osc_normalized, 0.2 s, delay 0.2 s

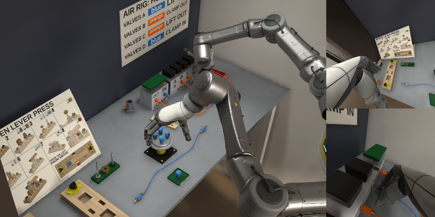R 461 -784 51, 25 -16 -96, -68 -73 -5, 0, tips 18 41 123, 19 63 124, 7 48 69, -12 46 61. L 674 -30 355, 0 0 -100, -100 0 0, 104, tips 9 10 133, 25 -112 135, 6 -113 135, -11 -113 131. Base. Camera 775 931 1276, -6 -76 -64, -100 6 3

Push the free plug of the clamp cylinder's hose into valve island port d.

[-0.013, -0.003, 0.000, 0.000, 0.000, 0.000, 0.99, -0.006, 0.004, -0.005, 0.000, 0.000, 0.001, 0.000, 0.000, 0.000, 0.000, 0.000, 0.000, 0.000, 0.000, 0.000, 0.000, 0.000, 0.000, -1.00, 0.000, 0.000, 0.000, 0.000, 0.000, 0.000, 0.000, 0.000, 0.000, 0.000, 0.000, 0.000, 0.000, 0.000, 0.000]
